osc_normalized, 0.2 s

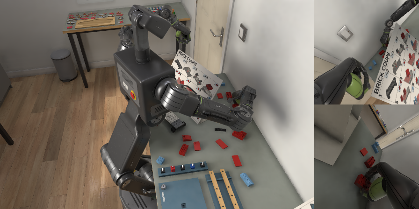R 591 -119 19, 23 -7 -97, 30 95 0, 25, tips 15 26 124, 20 66 126, 6 66 125, -10 41 58, -21 40 53. L 445 269 324, 0 -1 -100, -77 64 -1, 0, tips 17 -42 106, 20 -51 108, 7 -45 64, -10 -42 57, -21 -42 52. Base. Camera -376 -819 1061, 36 65 -68, 85 -52 -5

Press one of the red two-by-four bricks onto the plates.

[0.000, 0.000, 0.000, 0.000, 0.000, 0.000, 0.79, 0.000, 0.000, 0.000, 0.000, 0.000, 0.000, 0.000, 0.000, 0.000, 0.000, 0.004, -0.009, -0.002, 0.007, -0.006, 0.000, 0.000, 0.000, 0.000, 0.000, 0.000, 1.00, 0.000, 0.000, 0.000, 0.000, 0.000, 0.000, 0.000, 0.000, 0.000, 0.000, 0.000, 0.000, 0.000, 0.000, 0.000, 0.000, 0.000, 0.000]
